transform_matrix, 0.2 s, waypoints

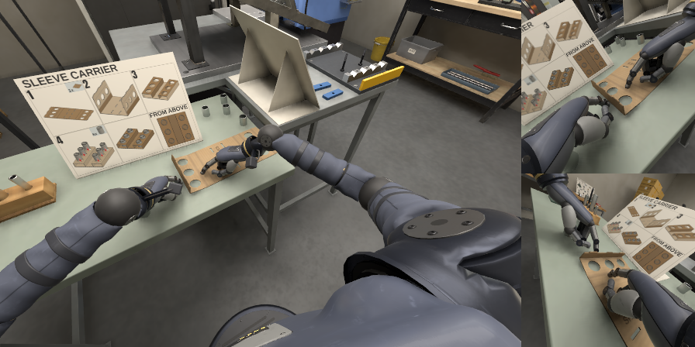R 554 -136 -10, 0 28 -96, 71 68 20, 0, tips 33 78 95, 31 116 119, 6 41 64, -10 37 59, -22 37 54. L 525 23 7, 2 -21 -98, -97 22 -7, 0, tips 33 -78 95, 29 -107 122, 5 -40 64, -10 -38 59, -22 -37 55. Base. Camera 115 -37 533, 56 -30 -77, -48 -88 0
right matrix: -0.705 0.709 0.001 0.554 0.680 0.677 0.282 -0.136 0.200 0.200 -0.959 -0.010; gripper: 0.000; thumb: 0.033 0.078 0.095; index: 0.031 0.116 0.119; middle: 0.006 0.041 0.064; ring: -0.010 0.037 0.059; little: -0.022 0.037 0.054
left matrix: -0.234 -0.972 0.021 0.525 -0.951 0.224 -0.215 0.023 0.204 -0.070 -0.976 0.007; gripper: 0.000; thumb: 0.033 -0.078 0.095; index: 0.029 -0.107 0.122; middle: 0.005 -0.040 0.064; ring: -0.010 -0.038 0.059; little: -0.022 -0.037 0.055
base: 0.000 0.000 0.000

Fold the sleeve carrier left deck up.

right matrix: -0.702 0.712 -0.020 0.553 0.686 0.683 0.250 -0.136 0.192 0.162 -0.968 -0.019; index: 0.028 0.109 0.122; ring: -0.010 0.038 0.058
left matrix: -0.234 -0.972 0.023 0.527 -0.939 0.220 -0.264 0.021 0.252 -0.084 -0.964 -0.002; thumb: 0.033 -0.078 0.094; index: 0.029 -0.110 0.121; ring: -0.010 -0.037 0.059
